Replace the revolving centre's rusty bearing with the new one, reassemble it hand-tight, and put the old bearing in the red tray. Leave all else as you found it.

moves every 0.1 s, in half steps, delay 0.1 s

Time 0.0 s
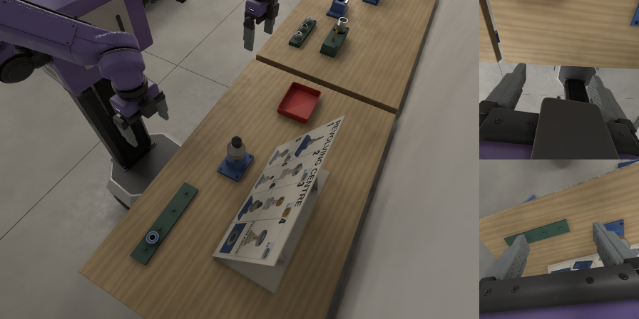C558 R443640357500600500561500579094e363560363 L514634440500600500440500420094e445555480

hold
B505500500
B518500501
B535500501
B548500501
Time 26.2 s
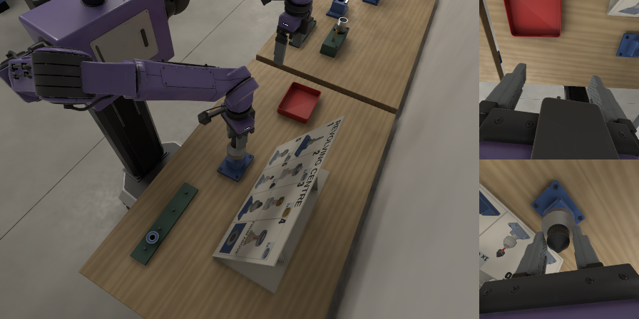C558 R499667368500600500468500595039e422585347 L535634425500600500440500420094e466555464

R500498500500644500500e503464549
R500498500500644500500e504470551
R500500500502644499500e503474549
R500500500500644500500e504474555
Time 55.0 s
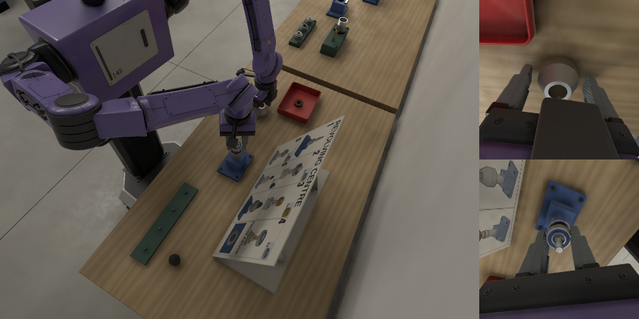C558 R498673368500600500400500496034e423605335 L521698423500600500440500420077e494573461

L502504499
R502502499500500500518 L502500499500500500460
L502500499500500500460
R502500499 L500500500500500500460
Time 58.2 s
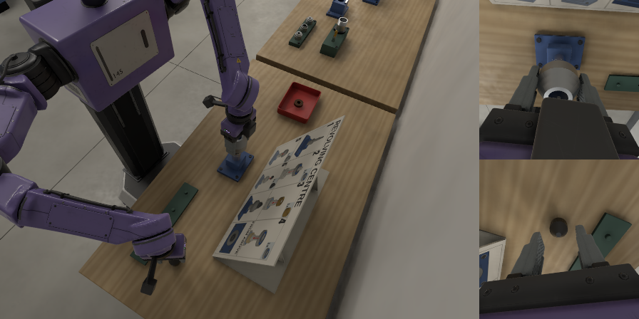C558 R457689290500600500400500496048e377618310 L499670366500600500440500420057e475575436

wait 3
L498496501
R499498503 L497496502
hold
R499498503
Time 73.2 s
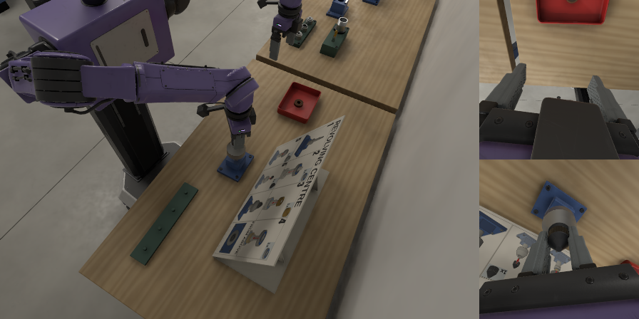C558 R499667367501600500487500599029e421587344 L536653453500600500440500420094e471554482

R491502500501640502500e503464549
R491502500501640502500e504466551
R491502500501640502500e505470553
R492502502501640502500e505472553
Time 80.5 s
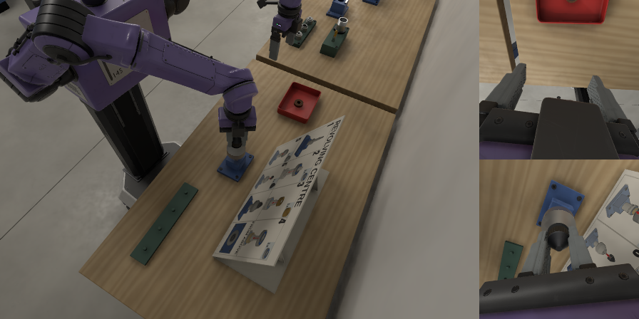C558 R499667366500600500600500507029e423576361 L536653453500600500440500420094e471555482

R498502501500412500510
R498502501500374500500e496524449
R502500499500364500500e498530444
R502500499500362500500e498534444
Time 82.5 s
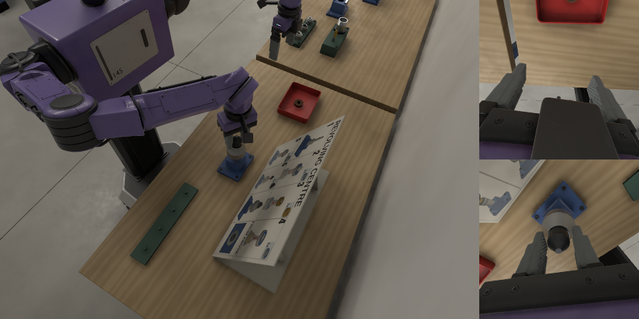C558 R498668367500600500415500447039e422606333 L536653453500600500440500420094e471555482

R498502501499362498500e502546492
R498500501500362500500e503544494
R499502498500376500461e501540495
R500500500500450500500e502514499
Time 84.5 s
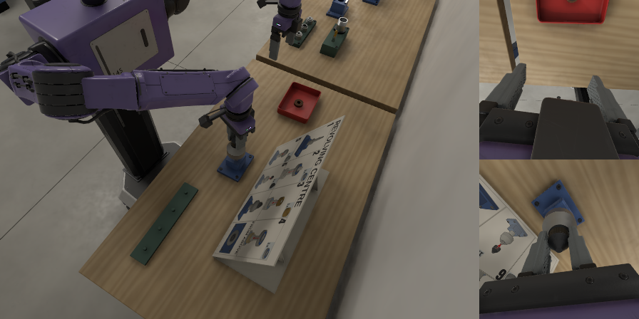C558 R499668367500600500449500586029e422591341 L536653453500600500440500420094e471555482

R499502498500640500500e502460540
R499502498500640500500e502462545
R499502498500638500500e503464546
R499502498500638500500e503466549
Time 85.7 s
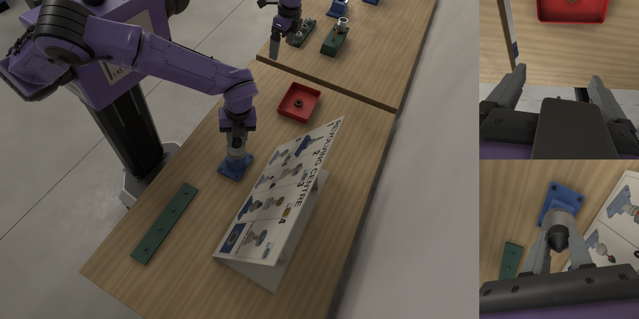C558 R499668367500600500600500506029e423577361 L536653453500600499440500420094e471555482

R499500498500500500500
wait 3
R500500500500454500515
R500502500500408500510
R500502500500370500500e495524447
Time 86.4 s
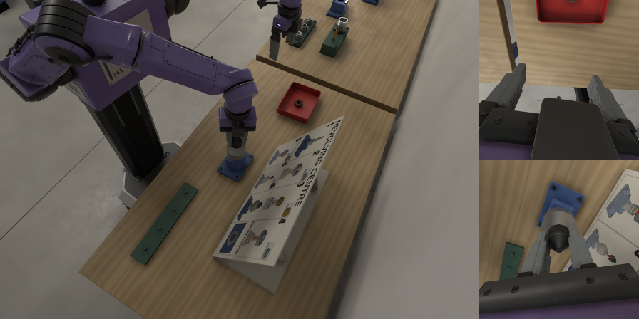C558 R499668367500600500600500509044e423577361 L536653453500600499440500420094e471555482

R500502500500360500500e495530443
R500500500500360500500e495534443
R500500500500360500500e496536449
R500500500500362500500e497536454
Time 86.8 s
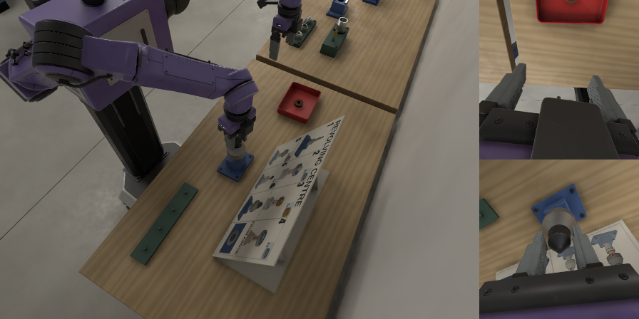C558 R499668367500600500557500582039e422583350 L536653453500600500440500420094e471555482

R500500500500360500500e498538455
R501500502500360500500e498540460
R500498500500360500500e499542462
R500500500500362500500e498542464
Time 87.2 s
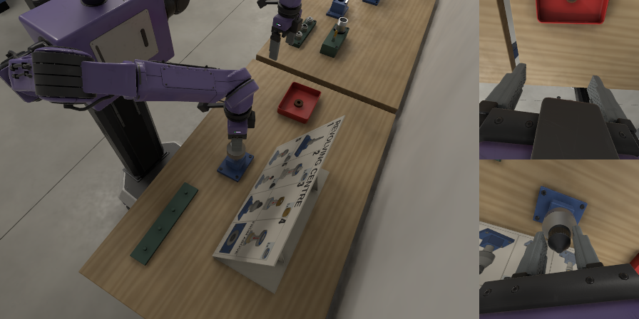C558 R499668367500600500489500599039e422588344 L536653453500600499440500420094e471554482

R498498501500362500500e499542466
R498500501500362500500e498544469
R497500499500360500500e498544471
R500500500500360500500e500546475
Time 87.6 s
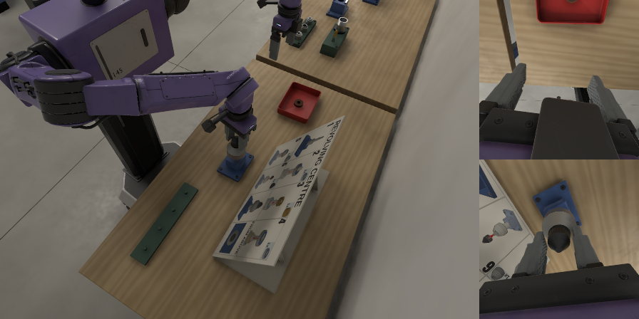C558 R499668367500600500421500561039e422595338 L536653453500600499440500420094e471554482

R500500500500360500500e500544479
R501500502500362500500e501544481
R500500500499362498500e500544484
R500500500499362498500e501544486
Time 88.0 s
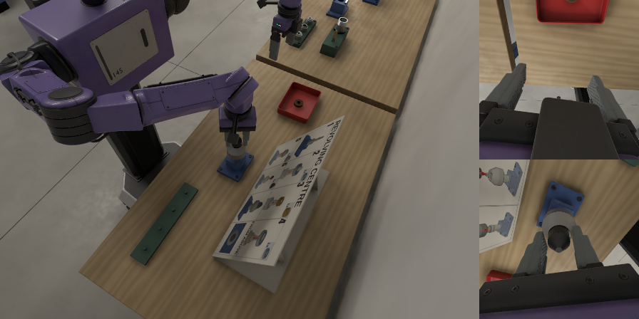C558 R498668367500600500403500474039e422604334 L536653453500600499440500420094e471554482

R500500500500360500500e502546487
R500500500500360500500e503546489
R500500500500360500500e502544492
R500502500500360500500e501546495
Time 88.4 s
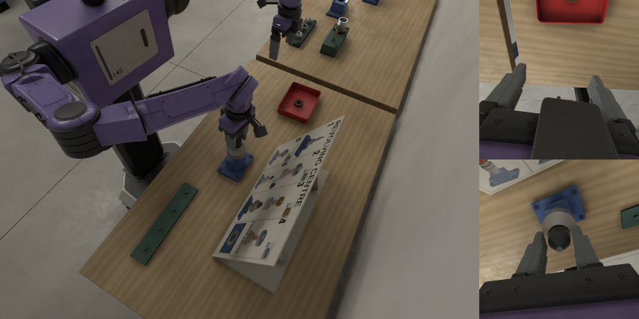C558 R498667367500600500444500417039e422610332 L536653453500600499440500420094e471554482

R500500500500376500461e502540496
R500500500500450500500e502516499
R500500500500538500500e501488502
R500502500500608500500e498466504
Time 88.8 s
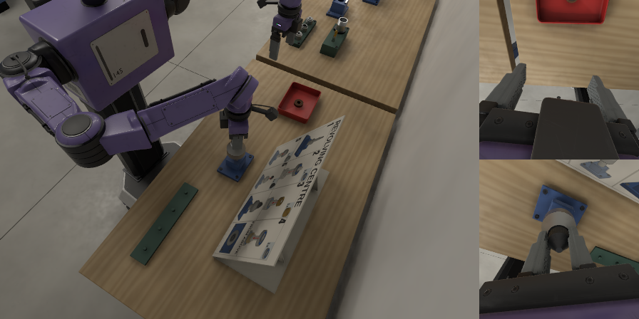C558 R498668367500600500510500400029e422616332 L536653453500600500440500420094e471554482

R500502500500634500500e496458505
R500502500500640500500e497456506
R501502497500640500500e498456508
R499502498500640500500e497456511
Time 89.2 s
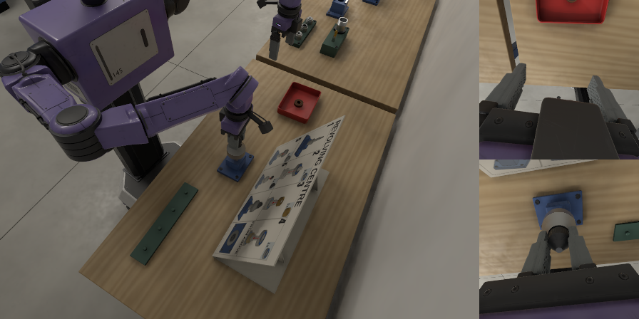C558 R498668367500600500438500422029e422608333 L536653453500600499440500420094e471554482

R499500498500640500500e498454513
R499502498500640500500e497456515
R499502498500640500500e499454519
R499502498500640500500e499456522
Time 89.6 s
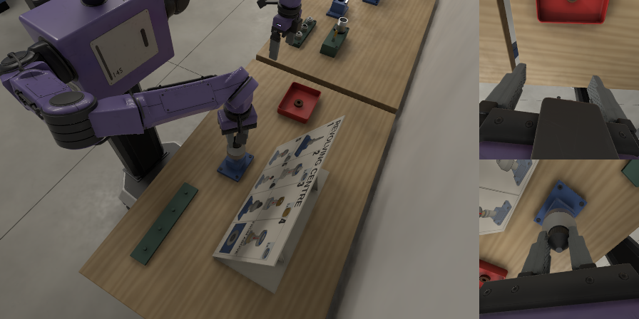C558 R498668367500600500400500492029e422601335 L536653453500600499440500420094e471555482

R499502498500640500500e499456523
R499502498500640500500e500456525
R499504498500640500500e501456530
R499504498500638500500e502456531
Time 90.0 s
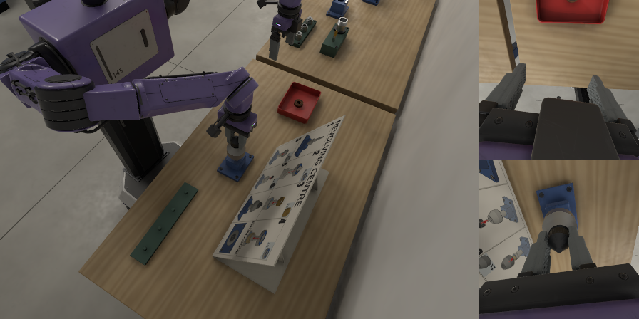C558 R499668367500600500426500567029e421593339 L536653453500600499440500420094e471555482

R499504498500638500500e502458536
R499504498500638500500e503460537
R499504498501640502500e502462540
R499504498501640502500e504462544
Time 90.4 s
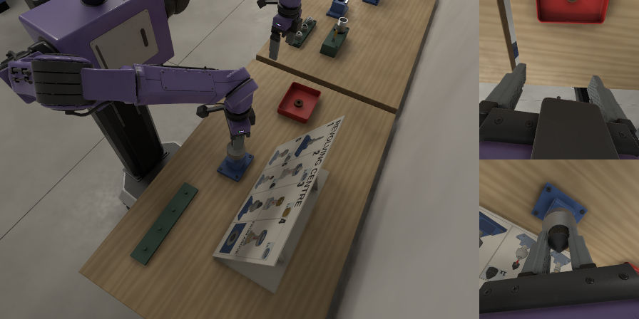C558 R499668367500600500487500599029e422588344 L536653453500600499440500420094e471555482

R499504498501640502500e503464546
R499504498500640500500e504466548
R500504500500640500500e504470551
R500504500500640500500e505472553
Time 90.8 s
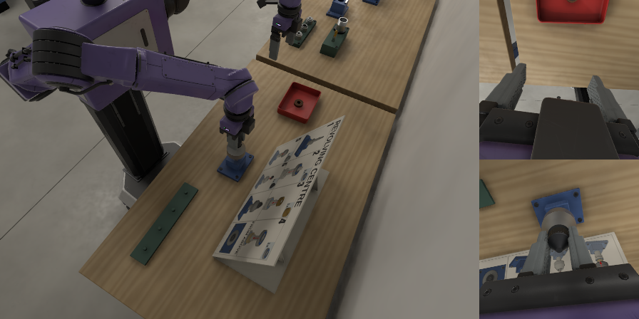C558 R499668367500600500563500578029e422582351 L536653453500600499440500420094e471555482

R500504500500632500500
R500502500500594500500
R500502500500550500500
hold
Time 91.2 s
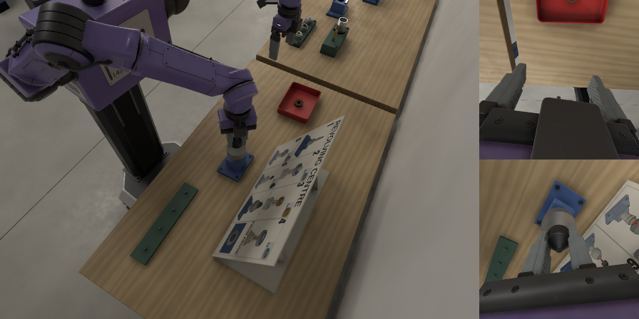C558 R499668367500600500600500509029e423577361 L536653453500600499440500420094e471555482

hold
hold
R500502500500452500514
R500502500500406500510 L500500500
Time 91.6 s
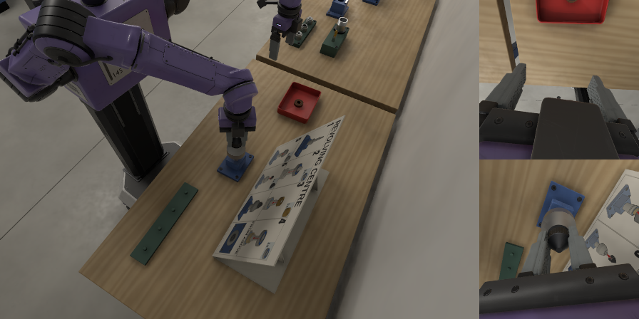C558 R499668367500600500600500506029e423577361 L536653453500600500440500420094e471555482

R500500500500368500500e496526445
R500500500500358500500e494532441
R500498500500358500500e495536443
R500498500500358500500e496536449
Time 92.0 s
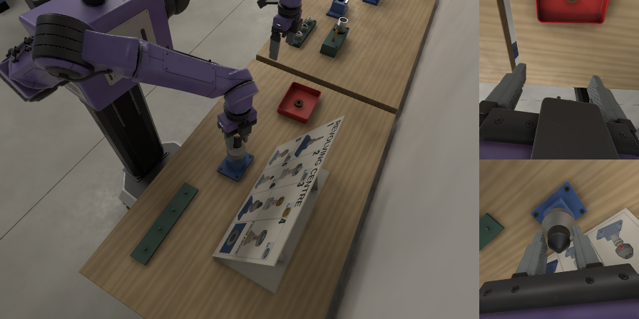C558 R499668367500600500571500570039e422582351 L536653453500600500440500420094e471555482

R500498500500358500500e497538451
R500500500500356500500e498540455
R500502500500356500500e500542459
R500502500500356500500e499544462
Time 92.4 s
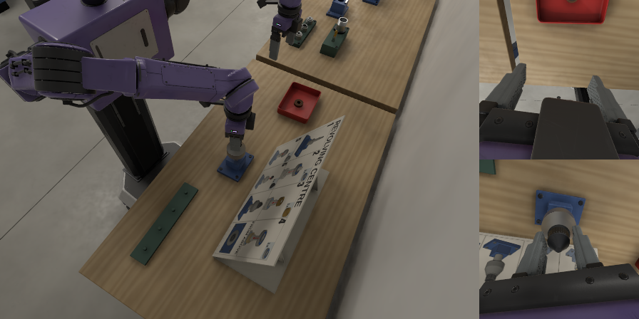C558 R499668367500600500506500600039e422586345 L536653453500600499440500420094e471554482

R500502500500358500500e498544464
R499502498499358498500e497546467
R500500500499358498500e499546470
R500500500499356498500e500546475
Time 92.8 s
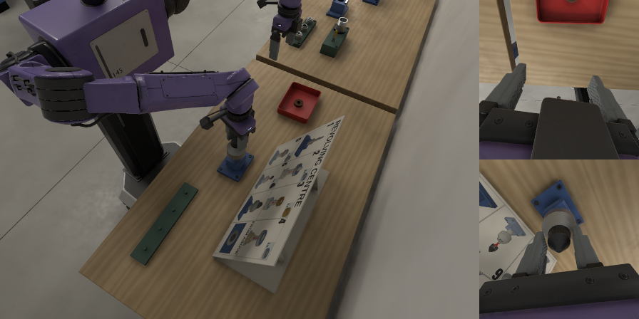C558 R499668367500600500430500572039e422594339 L536653453500600499440500420094e471554482

R498500501500356500500e501546478
R500500500500356500500e502546480
R500500500500358500500e502546483
R500500500499372498461e503542485
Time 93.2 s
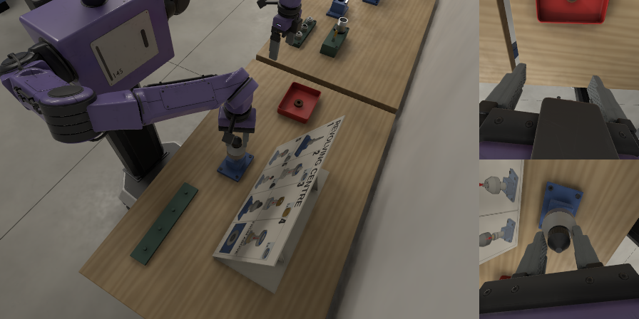C558 R498668367500600500400500496039e422602335 L536653453500600500440500420094e470555482

R499502498499448498500e500518493
R502500499500536500500e500488504
R502500499500606500500e500466512
R502502499500634500500e500458516
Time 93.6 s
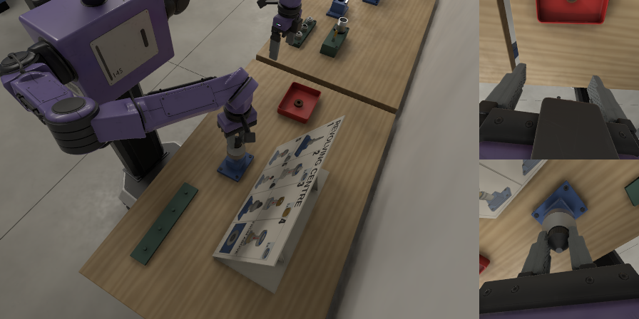C558 R498668367500600500411500455029e422606334 L536653453500600500440500420094e471555482

R500500500500640500500e499454519
R500500500500640500500e499452522
R500500500500640500500e499454526
R500500500500638500500e500456528
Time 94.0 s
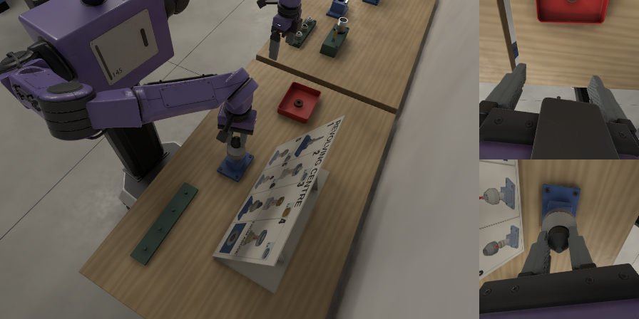C558 R499668367500600500409500541029e422596337 L536653453500600500440500420094e471554482

R500500500500638500500e501456530
R498500501500638500500e500456532
R500500500500640500500e502458536
R500500500500638500500e502460540
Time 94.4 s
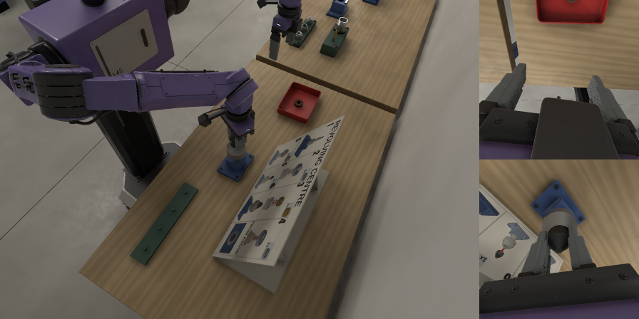C558 R499668367500600500457500590029e422591341 L536653453500600500440500420094e471554482

R500500500500638500500e503460542
R500500500500638500500e502462545
R500500500500640500500e503464546
R499500498500638500500
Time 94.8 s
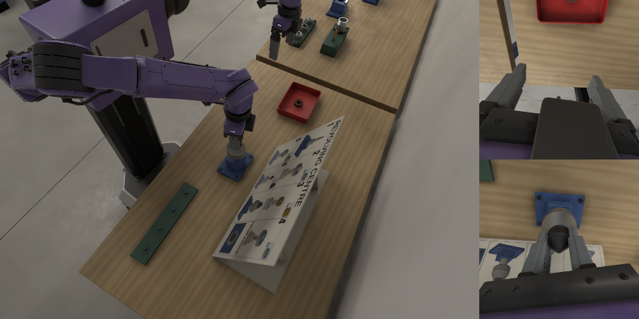C558 R499668367500600500535500594029e422584348 L536653453500600500440500420094e471555482

R500498500500638500500
R500498500500636500500
R500498500500626500500e503478546
R500500500500610500500
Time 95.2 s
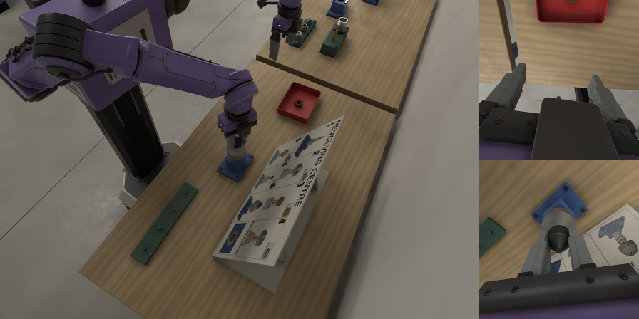C558 R499668367499600500595501531030e423578359 L536653453500600500440500420094e471555482

R500500500502592499500
R500500500500580500500
R502500499500572500500
R502500499499564498500
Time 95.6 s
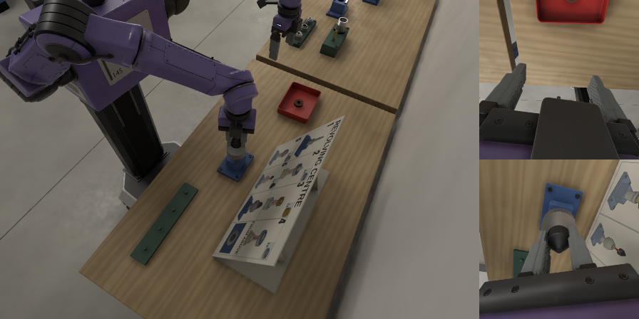C558 R499668367500600501599501484030e423576363 L536653453500600500440500420094e471555482

R502500499500544500500
hold
hold
hold
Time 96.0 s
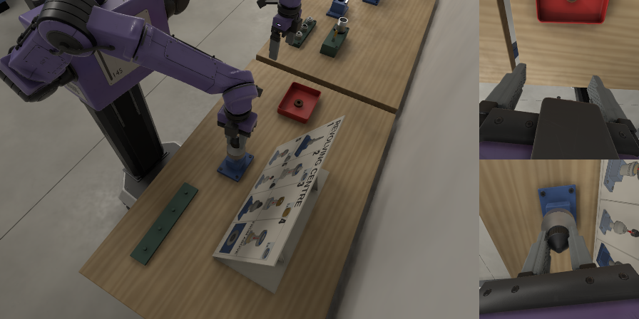C558 R498668367500600500590500457029e424575367 L536653453500600500440500420094e471555482

R502500499500502500531
hold
hold
hold
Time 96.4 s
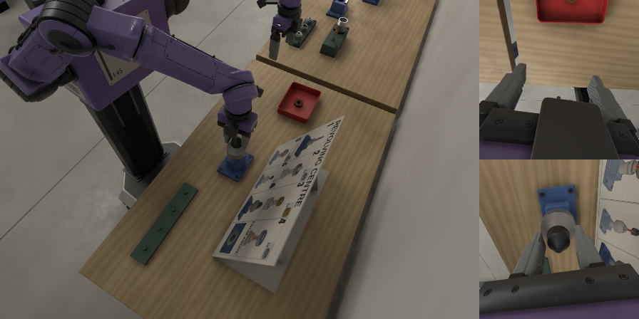C558 R499668367500600500590500456059e424575367 L536653453500600500440500420094e471555482

R498496501
R498480501
R498458501
R495436499
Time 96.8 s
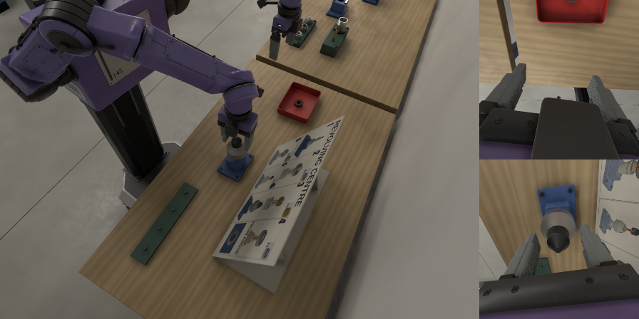C558 R499668367500600500590500456060e424575367 L536653453500600500440500420094e471555482

R485424495500500500534e468468496
R457424485e445454488
R427432477e426442483
R402444469e406436480
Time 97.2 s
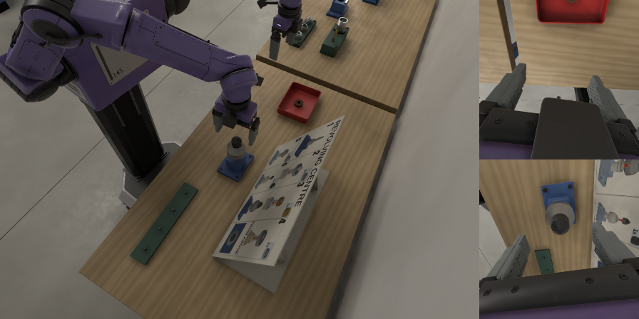C558 R497656366500600500590500456094e418570367 L536653453500600499440500420094e471555482

R388454465e399440480
R386464462e397450481
R391470463e401460483
R415478468e420472486
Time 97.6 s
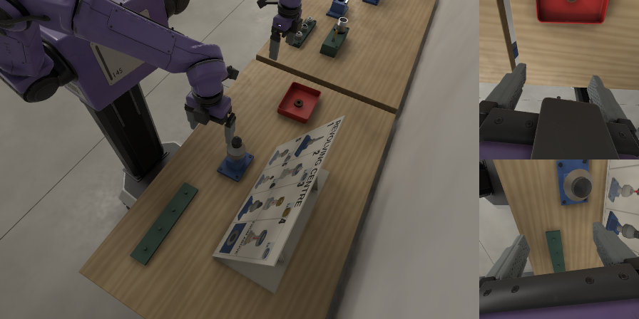C558 R479648361501600500590499456094e402560363 L536653453500600500440500420094e471555482

R440486476
R469492486
hold
hold
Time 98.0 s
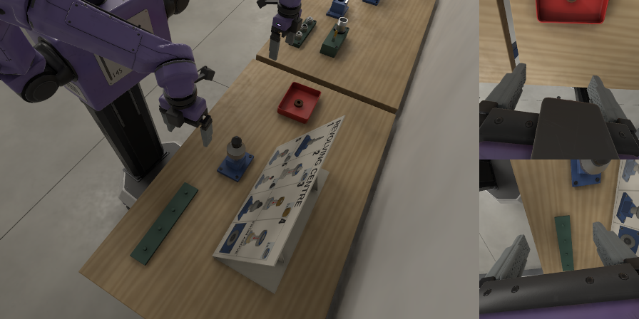C558 R467645356501600500590500456094e390556361 L536653453500600499440500420094e471555482

hold
hold
hold
hold
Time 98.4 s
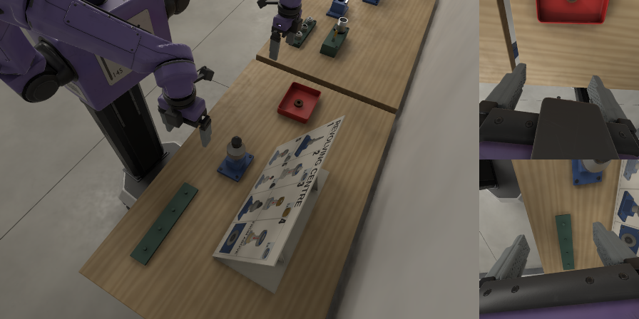C558 R467645356500600500590500456094e391556361 L536653453500600500440500420094e471555482

hold
hold
hold
hold
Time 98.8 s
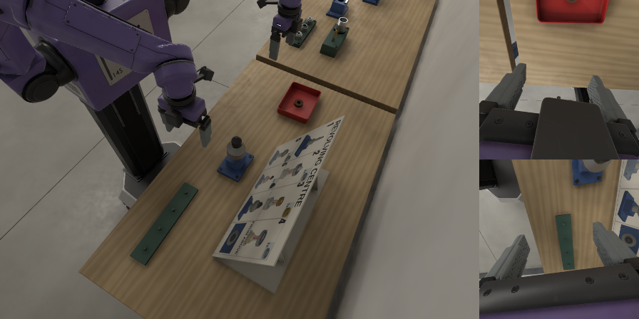C558 R467645356500600500590500456094e391556361 L536653453500600500440500420094e471555482

hold
hold
hold
hold
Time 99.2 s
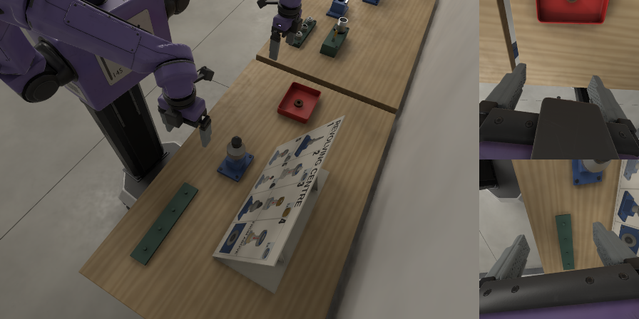C558 R467645356500600500590500456094e391556361 L536653453500600500440500420094e471555482

done
